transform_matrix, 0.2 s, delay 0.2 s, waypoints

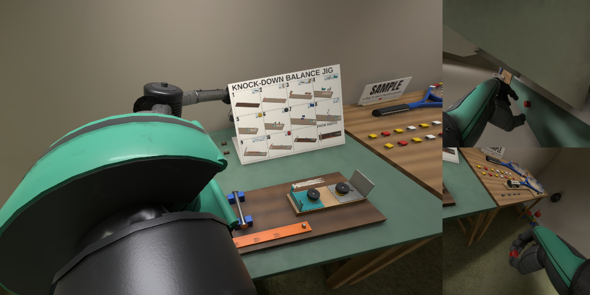R 435 -158 153, 0 0 -100, 98 18 0, 10, tips 15 33 124, 24 57 126, 6 59 125, -10 41 61, -21 40 55. L 527 641 49, 50 24 -83, -68 70 -21, 20, tips 15 -22 124, 15 -71 125, 6 -44 74, -10 -40 66, -21 -39 60. Base. Head 66 36. Camera 95 80 447, 25 74 -63, 91 -41 -12
right matrix: -0.177 0.984 -0.003 0.435 0.984 0.177 0.002 -0.158 0.003 -0.002 -1.000 0.153; gripper: 0.010; thumb: 0.015 0.033 0.124; index: 0.024 0.057 0.126; middle: 0.006 0.059 0.125; ring: -0.010 0.041 0.061; little: -0.021 0.040 0.055
left matrix: -0.539 -0.679 0.499 0.527 -0.669 0.705 0.237 0.641 -0.513 -0.206 -0.834 0.049; gripper: 0.020; thumb: 0.015 -0.022 0.124; index: 0.015 -0.071 0.125; middle: 0.006 -0.044 0.074; ring: -0.010 -0.040 0.066; little: -0.021 -0.039 0.060
base: 0.000 0.000 0.000
head: 1.153 0.627

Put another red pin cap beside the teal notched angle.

right matrix: -0.177 0.984 -0.003 0.434 0.984 0.177 0.002 -0.158 0.003 -0.002 -1.000 0.154; gripper: 0.000; thumb: 0.016 0.037 0.123; index: 0.023 0.055 0.125; middle: 0.006 0.057 0.124
left matrix: -0.535 -0.680 0.501 0.531 -0.668 0.704 0.242 0.641 -0.517 -0.205 -0.831 0.046; gripper: 0.021; ring: -0.011 -0.040 0.066
base: 0.000 0.000 -0.001
